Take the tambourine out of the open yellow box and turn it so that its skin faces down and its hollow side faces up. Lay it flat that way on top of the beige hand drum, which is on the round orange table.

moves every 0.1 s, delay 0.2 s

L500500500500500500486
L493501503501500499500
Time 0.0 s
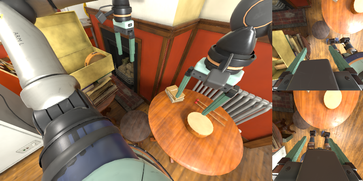C549 R547565292501600499567499426080e591521238 L489555354500600499568499427080e427506324

L483501508502499498500
L473502513504498497500
L465503517505497496500e471527492
L460503519506497495500e470518481
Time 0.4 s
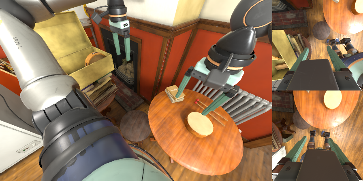C549 R547565292501600499567499426080e591521238 L485556355502600500569499427066e423510323

L457503521506497495500e472511475
L454503522506497495500
L452503522507497495500
L452503522507497495500
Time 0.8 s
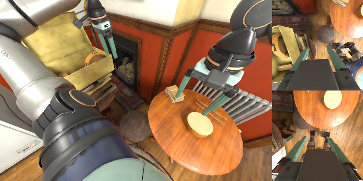C549 R547565292501600499567499426080e591522238 L466558365511599510572499431066e410519317

L453502521507497495500
L454503520506497495500
L455503520506497496500
L454503522507496495500
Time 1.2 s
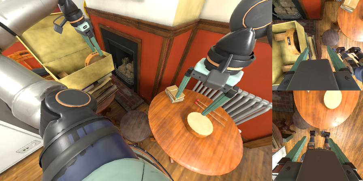C549 R547565292501600499567499426080e591522238 L446559375519596520575499434066e401524306

L456503522507497495500
L458506522507497495500
L464511522506497495500
L475515519505497496500
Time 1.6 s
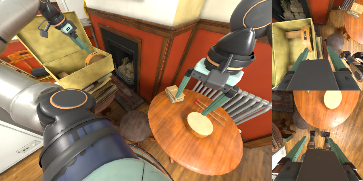C549 R547565292501600499567499426080e591522238 L428561383525592529577499437066e398529300

L488518514504498497500
L498515509503498498500
L501510505
L501505502
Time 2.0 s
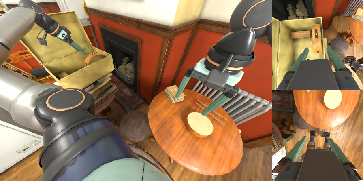C549 R547565292501600499567499426080e591522238 L417568392531588537580498440066e396534300

L501502500
L501501500
hold
hold
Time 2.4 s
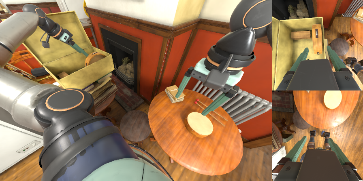C549 R547565292501600499567499426080e591521238 L417570392530587538580498441066e396535300

L503508503500501500500
L506516507500502500500
L507520510500502500500
L507521510500502500500
L506518508
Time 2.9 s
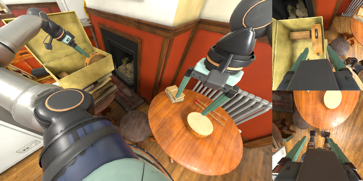C549 R547565292501600499567499426080e591522238 L419574394531587538579498439066e396536302

L504512506
L501506503501501500500
L500502500
L500500499500500500500
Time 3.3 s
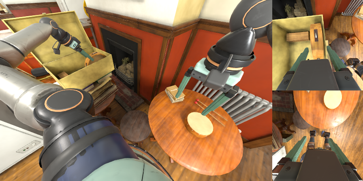C549 R547565292501600499567499426080e591521238 L421581398532587537578498438066e397537305

L500499500500500500460
L500499500500500500460
L500500500500500500460
L500500500500500500460
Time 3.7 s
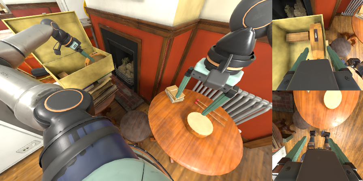C549 R547565292501600499567499426080e591522238 L421582398532587537578498437062e397538305

L500500500500500500460
L500500500500500500490
L500500500500500500490
L500500500500500500490
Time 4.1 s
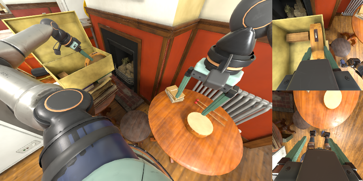C549 R547565292501600499567499426080e591522238 L421582398532587537578498437042e397538305

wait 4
L500490500
L500479500
L501468500
L501460500
L500455500
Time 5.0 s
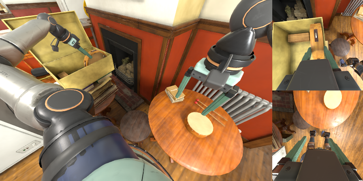C549 R547565292501600499567499426080e591522238 L421576398532587537578498437042e398537305

L500453500
L500454500
L501456501
L501464501
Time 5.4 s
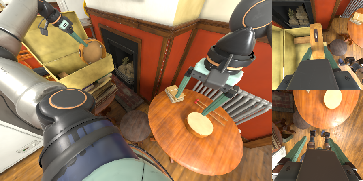C549 R547565292501600499567499426080e591521238 L421556397532587536578498437042e401533310

L501472501
L500484501
hold
hold
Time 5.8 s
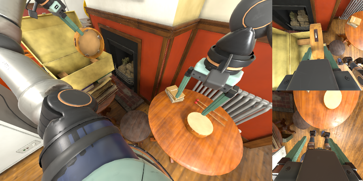C549 R547565292501600499567499426080e591521238 L422542398532587537578498437042e405528315

hold
L513499495498503498500
L527500490496506495500
L539503488493508493500
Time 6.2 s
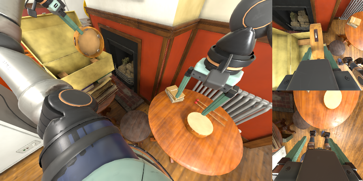C549 R547565292501600499567499426080e591521238 L422542398533587536578497437042e406528316

L547507485491510492500
L552512484490510491500e506509512
L552515485489509491500
L551518485488509492500
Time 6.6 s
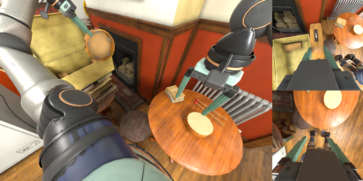C549 R547565292501600499567499426080e591521238 L441544392545587521567482428042e408530319

L551519486488508492500
L549521486488506492500
L549522485488506492500
L547523485488506492500
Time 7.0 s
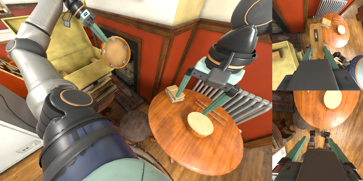C549 R547564292501600499567499426080e591521238 L463552385557582499555461426042e411536325

L546525485488505493500
L546526485488504493500
L545526484488503493500
L543526483489503493500
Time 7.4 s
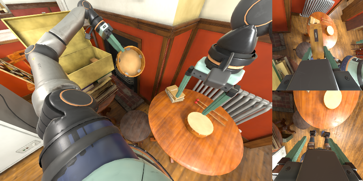C549 R547564292501600499567499426080e591521238 L484563378564574479544442431042e416542330

L543527483489503494500
L542526483489502494500
L543527481489501494500
L541527481490501494500
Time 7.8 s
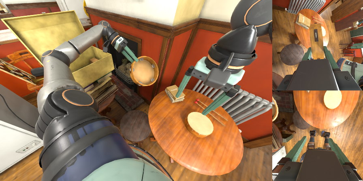C549 R547564292501600499567499426080e591521238 L501574371569564466536429439042e421549335

L542527479489501494500
L542527479489500494500e519523506
L540527479490500494500
L540527478490500494500
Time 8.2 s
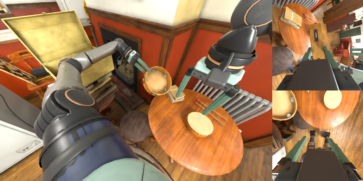C549 R547565292501600499567499426080e591521238 L523587361574549454527416454042e428560338

L541527477490499494500
L541527478490499495500
L541527477491498495500e525528498
L540526477491497494500
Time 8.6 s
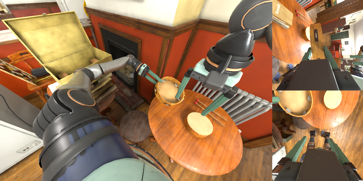C549 R547566292501600499567499426080e591522238 L541601351577536448520408467042e437572339

L539525476491497494500
L540525475491497494500
L540525474491496494500
L539526474492495494500e527528484
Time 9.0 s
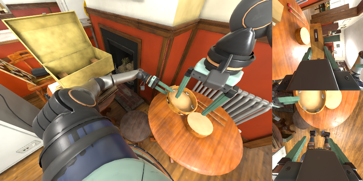C549 R547565292501600499567499426080e591522238 L559612340582522447514403481042e448585337

L538524475493495494500
L536523476493494494500
L534521478493493495500
L527517483495494496500
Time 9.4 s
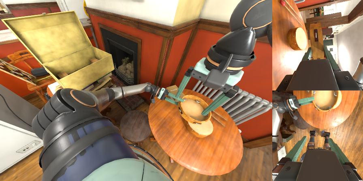C549 R547565292501600499567499426080e591521238 L576623328587508451506400494042e461598329

L521512487496495496500
L512507493498496498500
L507503496499497499500
L503500498
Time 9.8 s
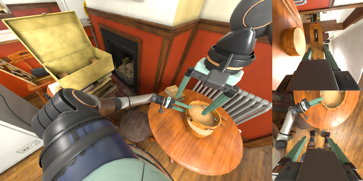C549 R547565292501600499567499426080e591521238 L587630321591500459501400501042e471606319

L501500498499500498500
hold
L500499500
hold
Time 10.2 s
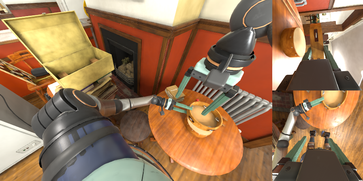C549 R547565292501600499567499426080e591521238 L589631321592499460500400502042e472608317

hold
L502507499
L504516498
L506523498
L507527499
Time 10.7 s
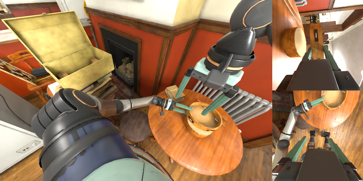C549 R547565292501600499567499426080e591521238 L589633320592499460500400502042e473608317

L505527499
L502523499
L501517499
L501512499
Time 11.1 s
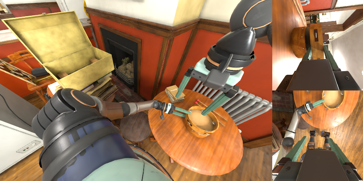C549 R547565292501600499567499426080e591521238 L591645320592499460499400502042e483608312

L500507499
L500503500
L500502500
hold
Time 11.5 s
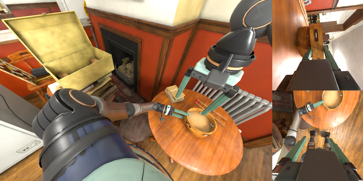C549 R547565292501600499567499426080e591521238 L592649320592498460499400502042e490607311

hold
L500500500500500500500
hold
hold
hold
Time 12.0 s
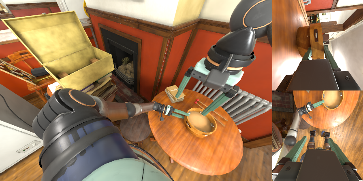C549 R547565292501600499567499426080e591521238 L592649320592498460499400502042e491607311

hold
hold
hold
hold
L500500500500500500521
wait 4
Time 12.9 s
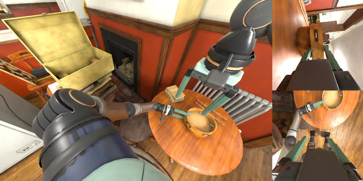C549 R547565292501600499567499426080e591521238 L592649320592499460499400502051e491607311

L494500503
L484501507499500501500
L474499511
L467494513500500500500
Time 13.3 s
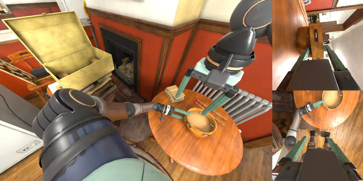C549 R547565292501600499567499426080e591521238 L591649320592498460499400502063e490607311

L468487512
L473479511
L480476508
L485482506
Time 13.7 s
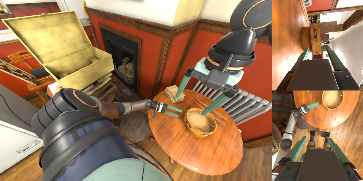C549 R547565292501600499567499426080e591521238 L578647325592499460500400502063e474610314

L491489504
L496495501e494497504
hold
hold
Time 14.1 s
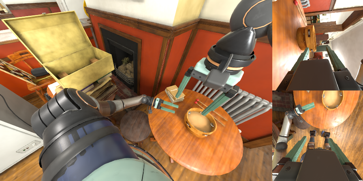C549 R547565292501600499567499426080e591521238 L571639328592499460500400502063e463609316

hold
hold
hold
hold
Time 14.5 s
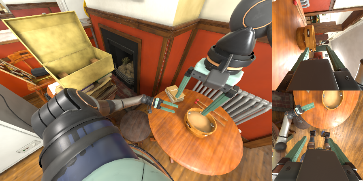C549 R547565292501600499567499426080e591522238 L571639328592499460500400502063e462608317

hold
hold
hold
hold
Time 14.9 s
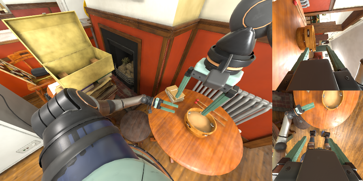C549 R547565292501600499567499426080e591522238 L571639328592499460500400502063e462608317

hold
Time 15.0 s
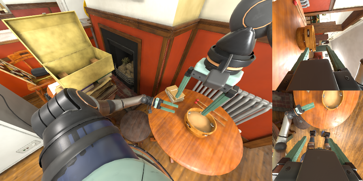C549 R547565292501600499567499426080e591522238 L571639328592499460500400502063e462608317

hold
hold
hold
hold
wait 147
done
